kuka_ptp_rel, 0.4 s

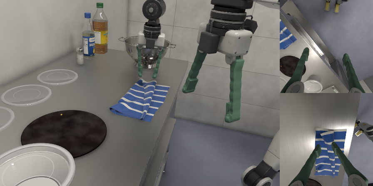R joints 130 63 -116 109 -74 -1 79, 486 -460 71, 1 -2 -100, -83 56 -2, 40. L joints 132 -7 -104 68 -81 19 164, 586 -27 184, 0 0 -100, 0 100 0, 124. Torso joints 459. Camera 949 301 421, -44 -78 -45, -88 46 7

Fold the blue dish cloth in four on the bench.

R: PTP_REL {A1 -1.33, A2 2.70, A3 1.26, A4 -0.12, A5 -0.15, A6 0.05, A7 10.76}
